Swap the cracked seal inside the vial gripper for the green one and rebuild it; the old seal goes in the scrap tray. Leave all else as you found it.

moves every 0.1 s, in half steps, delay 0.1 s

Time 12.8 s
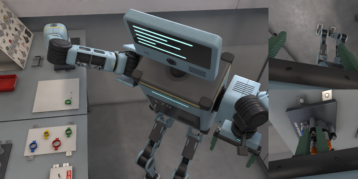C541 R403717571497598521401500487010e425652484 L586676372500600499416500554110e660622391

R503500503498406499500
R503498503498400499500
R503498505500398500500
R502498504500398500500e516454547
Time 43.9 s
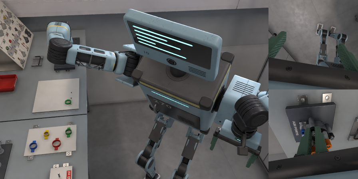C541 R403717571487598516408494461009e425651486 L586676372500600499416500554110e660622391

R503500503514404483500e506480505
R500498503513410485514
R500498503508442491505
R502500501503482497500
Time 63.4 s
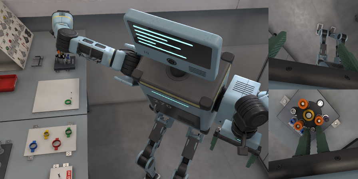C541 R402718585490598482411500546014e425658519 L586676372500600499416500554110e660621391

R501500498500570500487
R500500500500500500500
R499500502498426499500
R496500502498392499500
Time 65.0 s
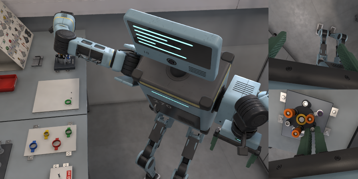C541 R402718585484598487436500577009e424657515 L586676372500600499416500554110e660621391

R496500502501382498500
R497500500500382500500
R497500500500398500515
R500500500500482500505
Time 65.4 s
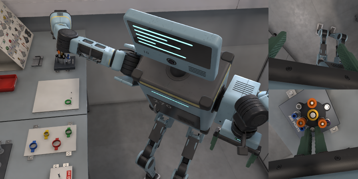C541 R402718585500598479400500501009e426660522 L586676372500600499416500554110e661621391

R503500500500570500500
R500500500500610497500
R503500500498618490500
R504500498494618485500
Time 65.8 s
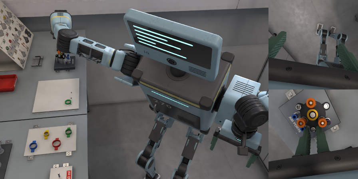C541 R402718585496598480404502528014e426659521 L586676372500600499416500554110e661621391

R503500497493600484486
R501500498498520496500
R497500500505432512500e503490503
R496500502509390520500
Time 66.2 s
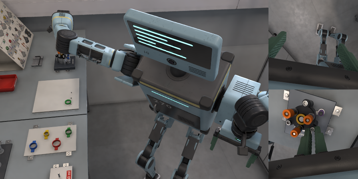C541 R402718585492598481436510576008e425659519 L586676372500600499416500554110e660621391

R496500502509384523500
R494500501508384522500
R496500499508400519515
R500500500501480506506
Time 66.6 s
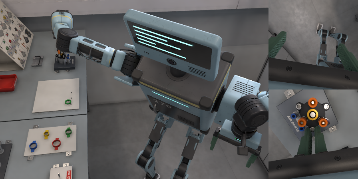C541 R401718585493598481400493502008e426658520 L586676372500600499416500554110e660622391

R503502500495568488500
R506502499492608478500
R504500498492616478500
R504498498492616478500
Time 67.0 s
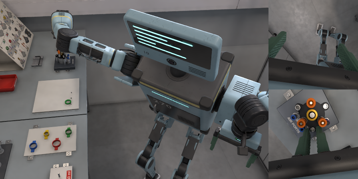C541 R402718585493598480404499529014e426658520 L586676372500600499416500554110e661622391

R503500497492600481486
R500500500498520496500
R496502502504432514500
R496502502508392522500
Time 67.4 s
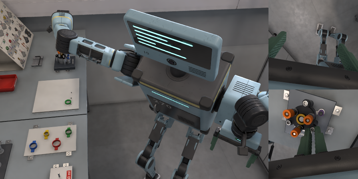C541 R402718585493598481436510576008e425659519 L586676372500600499416500554110e660622391

R496502502508384522500
R494502501508382522500
R496500499508398519515
R500502500503480505506
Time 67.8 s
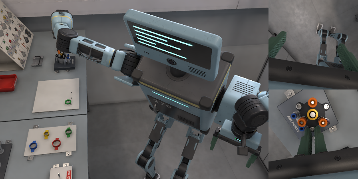C541 R401717585493598480400493503008e426658521 L586676372500600499416500554110e660622391

R503502500496568489500
R503502500492608481500
R504500498491616477500
R505500497491616477500
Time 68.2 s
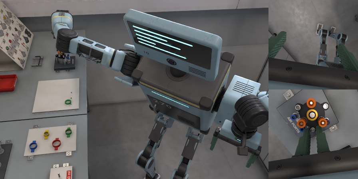C541 R402718585492598481404498528014e425659520 L586676372500600499416500554110e660622391

R504500498492600481486
R500500500498520496500
R496500502504432514500
R496500502508392522500
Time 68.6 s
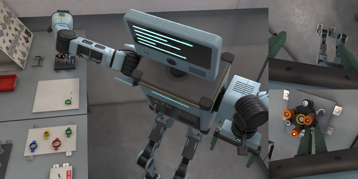C541 R403718585493598481435510576009e425659519 L586676372500600499416500554110e660622391

R496500502509386523500
R494498501509384523500
R496498499508398519515
R500500500502480504505
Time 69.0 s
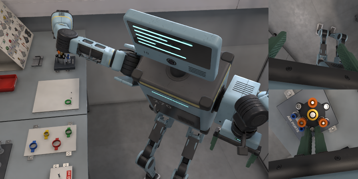C541 R401718585493598481400493503009e425659520 L586676372500600499416500554110e660622391

R503500500495568488500
R503500500491610480500
R504502498492616478500
R504500498492616478500
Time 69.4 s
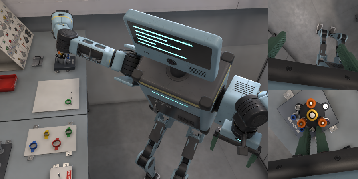C541 R402718585493598480404499529014e425659520 L586676372500600499416500554110e661622391

R503498497492600481487e500496497
R501500498498518496500
R499502502505432512500
R497502503506392521500
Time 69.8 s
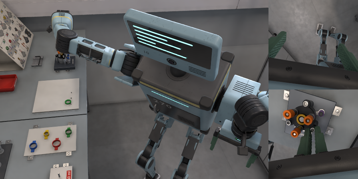C541 R402718585492598481435510575009e425659519 L586676372500600499416500554110e660621391

R496500502508384522500
R496500502509384523500
R497498500509400520515
R500500500503478505505
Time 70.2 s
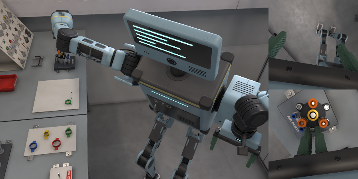C541 R401718585493598480400493502009e426658520 L586676372500600499416500554110e660621391

R503500500496558489500
R500500500491598482500
R503502500492606481500
R504500498491606480500
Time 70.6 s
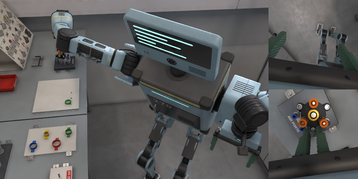C541 R402718585492598481403497523014e426658520 L586676372500600499416500554110e661621391

R503498497492596481500
R501500498495560488500
R501500498498522496500
hold
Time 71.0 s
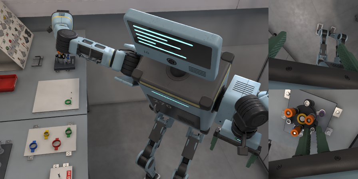C541 R402717585493598481437511577014e425659519 L586676372500600499416500554110e661621391

R500500500
R500500500502492501486
R499502502504456508500
R496502502506416515500
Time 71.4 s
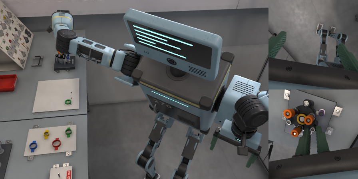C541 R402717585492598481437510577014e425659519 L586676372500600499416500554110e660621391

R496500502508398519500
R496498502508396522500
R494498501508396522500
R496498499506410518505
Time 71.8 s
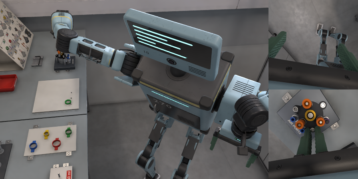C541 R402718585493598481402496519009e425658520 L586676372500600499416500554110e660621391

R500500500500488503500
R504500501496570486500
R506500499494608479500
R504500498492616478500
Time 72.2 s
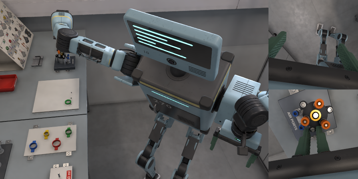C541 R402718585493598481400494507014e425658520 L586676372500600499416500554110e660621391

R503500497491618477500
R503500497492602481486
R500500500498520496500
R497500503504432514500
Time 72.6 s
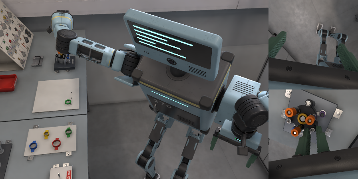C541 R402718584493598481439511578013e425659519 L586676372500600499416500554110e660621391

R496500502508390522500
R496500502509384523500
R496500502509384523500
R497498500508400519514
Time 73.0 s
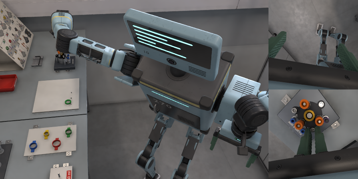C541 R402718585493598481403497524009e425659520 L586676372500600499416500554110e660621391

R500500500502482504505
R503500500495568488500
R503500500492608481500
R504502498492616478500
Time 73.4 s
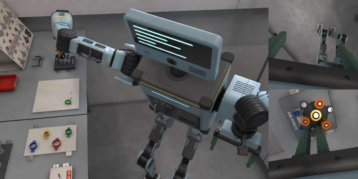C541 R402717585493598480400494507014e425659520 L586676372500600499416500554110e660621391

R503500497491616477500
R503500497492600481486
R502500501498520496500
R499500502505432512500
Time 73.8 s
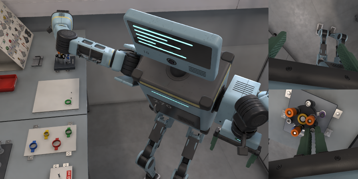C541 R402717584492598481438511578009e425660519 L586676372500600499416500554110e660621391

R497500503509392520500
R496500502508384522500
R496500502508382522500
R496500502508400522514
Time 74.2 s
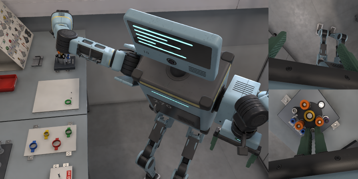C541 R402717585493598480403498524008e425659520 L586676372500600499416500554110e660621391

R499500502502482507505
R503500500495568488500
R501502498492610478500
R504502498492616478500
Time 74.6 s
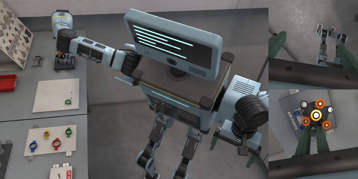C541 R402717585492598480400494507014e425659520 L586676372500600499416500554110e660621391

R504500498492616478500
R503498497492600481487
R500500500498520496500
R497500500505432512500
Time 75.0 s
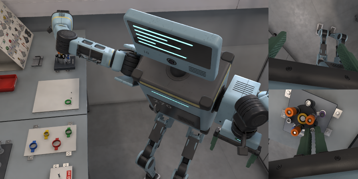C541 R402717585492598481438510578009e425660519 L586676372500600499416500554110e660621391

R496500502508390522500
R496500502508384522500
R496500502508384522500
R497498500508400519515
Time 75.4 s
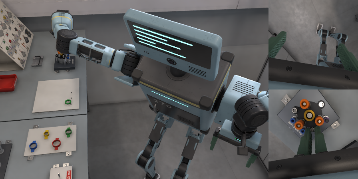C541 R402717585493598480403498524009e425659520 L586676372500600499416500554110e660621391

R500500500502480507505
R503500500496568489500
R504500498491610480500
R504500498491616477500
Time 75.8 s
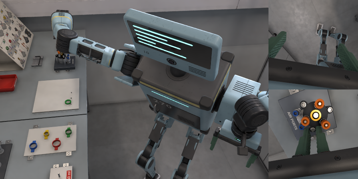C541 R402717585492598481400494507014e425659520 L586676372500600499416500554110e660621391

R504500498492616478500
R503500497492600481487
R498500499498518496500
R496500502505432512500
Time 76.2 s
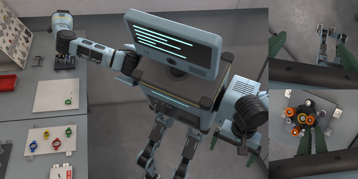C541 R402717585492598481439510578009e425660519 L586676372500600499416500554110e660621391

R496500502508392522500
R496500502508384522500
R494500501508384522500
R496500499508400519514
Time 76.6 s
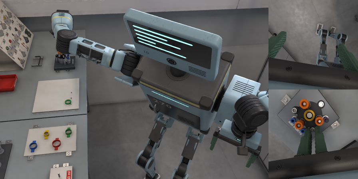C541 R402717585493598481403497524009e425660520 L586676372500600499416500554110e660621391

R500500500502480507505
R503502500496568489500
R506502499491610480500
R504500498491616477500
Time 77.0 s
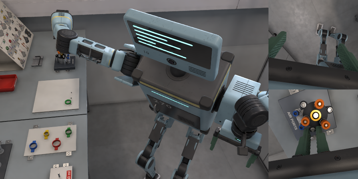C541 R402717585492598481400494507014e425659520 L586676372500600499416500554110e660621391

R504500498491616477500
R503498497492600481487
R500500500500518497500
R499500502505432512500
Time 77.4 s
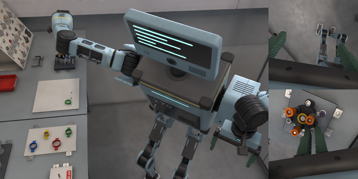C541 R402717584492598480438511578009e425660519 L586676372500600499416500554110e660621391

R496500502508392519500
R496500502508384522500
R494498501508384525500
R496498499508400522514
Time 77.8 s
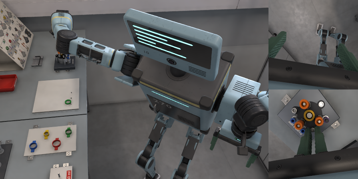C541 R402717585493598481403498524009e425660520 L586676372500600499416500554110e660621391

R500498500502480504505
R503500500495568488500
R503502500492610481500
R504502498492616478500
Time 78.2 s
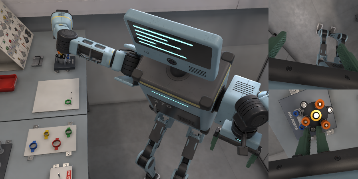C541 R402717585493598481400494507014e425660520 L586676372500600499416500554110e661621391

R503500497491616477500
R503498497491602480486
R502500501498524496500
R499500502505440512500
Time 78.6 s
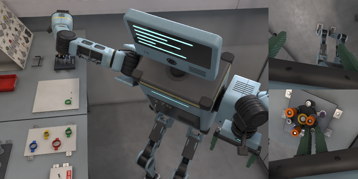C541 R402717584492598480439511578009e425660519 L586676372500600499416500554110e660621391

R497500503508404519500
R497500503508396519500
R496500502508394519500e503492505
R496498502508402519500
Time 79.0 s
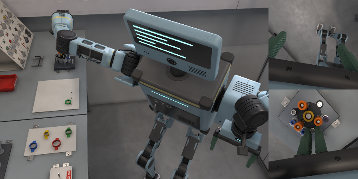C541 R402717585493598480405499531009e425660520 L586676372500600499416500554110e660621391

R497498500504440514500
R499500502502478507500
hold
hold
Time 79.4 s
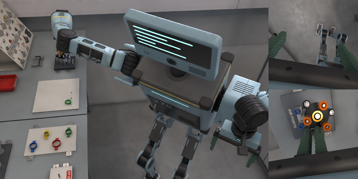C541 R401717585493598480402490484009e425659520 L586676372500600499416500554110e660621391

R502500501496544492514
R503500500493588484505
R503500500492604481500
R504500498494604479500
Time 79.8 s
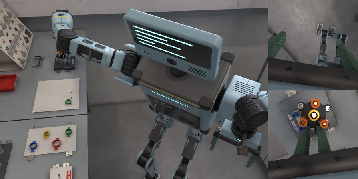C541 R402717585492598480401496516014e425659520 L586676372500600499416500554110e660621391

R504500498492606478500
R503500497493590484486
R500500500498512499500
R497502500505430512500
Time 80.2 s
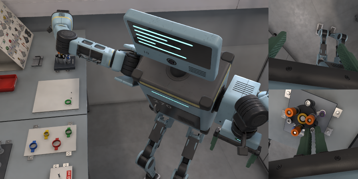C541 R402717585492598481439511579009e425660519 L586676372500600499416500554110e660621391

R496502502509392520500
R496500502508384522500
R496500502508384522500
R497500500508400519515
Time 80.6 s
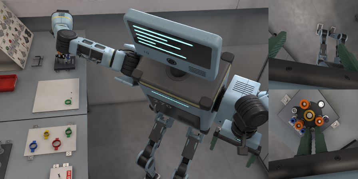C541 R402717585493598481403498524009e425660520 L586676372500600499416500554110e660621391

R500500500501480506505
R503500500496568489500
R500500500494610479500
R501500498492616478500
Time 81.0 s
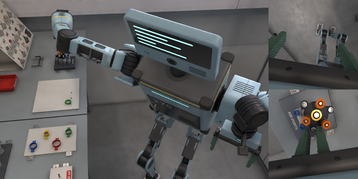C541 R402717585493598481400494507014e425659520 L586676372500600499416500554110e660621391

R504500498491616480500
R505500497492600481486
R501500498498518496500
R497500500504432514500
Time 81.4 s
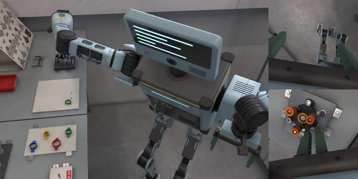C541 R402717585492598481439510578009e425660519 L586676372500600499416500554110e660621391

R496500502506392521500
R496500502508384522500
R494500501509384523500
R497498500509400520514
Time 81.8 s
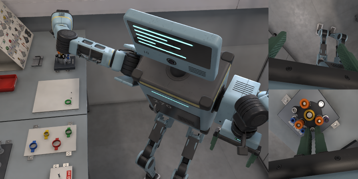C541 R402717585493598480403498524009e425660520 L586676372500600499416500554110e660621391

R500500500502480504505
R503500500495568488500
R506500499492608481500
R504500498492616478500
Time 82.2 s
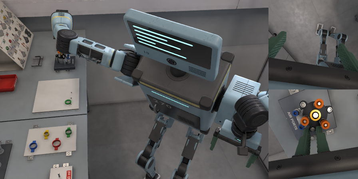C541 R402717585493598481400494507014e425660520 L586676372500600499416500554110e660621391

R503500497491616477500
R503500497492600481486
R500500500498520496500
R497500503504432514500
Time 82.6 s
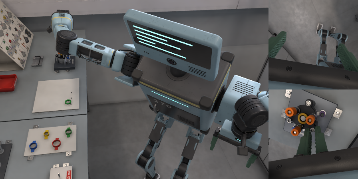C541 R402717585493598481438510578009e425660519 L586676372500600499416500554110e660621391

R496500502508392522500
R496500502509384523500
R496500502509384523500
R497500500508400519514
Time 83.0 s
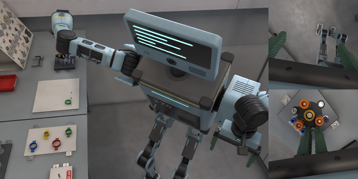C541 R402717585492598481403497524009e425660520 L586676372500600499416500554110e660621391

R500500500502480504505
R503500500495568488500
R503500500492608481500
R504502498492616478500
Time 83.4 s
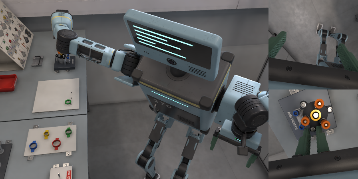C541 R402717585492598481400494507014e425660520 L586676372500600499416500554110e660621391

R503500497491616477500
R503498497491600480486
R502500501498520496500
R499500502504434514500
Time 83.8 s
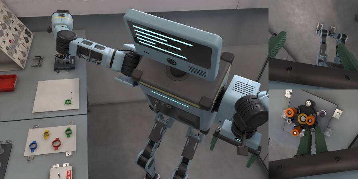C541 R402717584493598480438511578009e425661519 L586676372500600499416500554110e660621391

R497500503508392522500e503490505
R497500503509382523500
R496500502509384523500
R496500502509400520514
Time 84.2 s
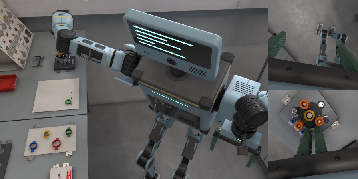C541 R402717585492598480403497524009e425659520 L586676372500600499416500554110e660621391

R500500500502480504505
R503500500495568488500
R503500500492610481500
R504500498492616478500
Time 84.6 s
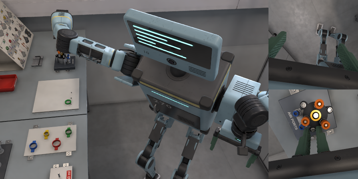C541 R402717585492598480400494507014e425659520 L586676372500600499416500554110e660621391

R504500498491616477500
R503500497491600480486
R500500500498520496500
R497500500505432512500
